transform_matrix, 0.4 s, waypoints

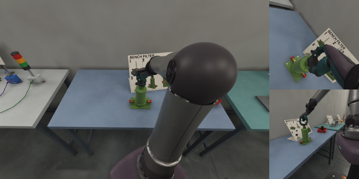R 475 -178 222, 0 0 -100, 100 -8 0, 41, tips 14 19 124, 25 75 125, 5 75 125, -10 42 56, -22 41 51. Base. Camera 12 116 742, 60 -32 -73, -47 -88 0
matrix: 0.084 0.996 -0.004 0.475 0.996 -0.084 0.002 -0.178 0.002 -0.005 -1.000 0.222; gripper: 0.041; thumb: 0.014 0.019 0.124; index: 0.025 0.075 0.125; middle: 0.005 0.075 0.125; ring: -0.010 0.042 0.056; little: -0.022 0.041 0.051
base: 0.000 0.000 0.000

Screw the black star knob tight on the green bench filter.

matrix: 0.529 0.849 -0.006 0.476 0.849 -0.529 0.001 -0.178 -0.002 -0.006 -1.000 0.223; gripper: 0.027; thumb: 0.018 0.056 0.111; index: 0.022 0.056 0.120; middle: 0.005 0.055 0.118; little: -0.021 0.041 0.052
base: 0.000 -0.001 0.000
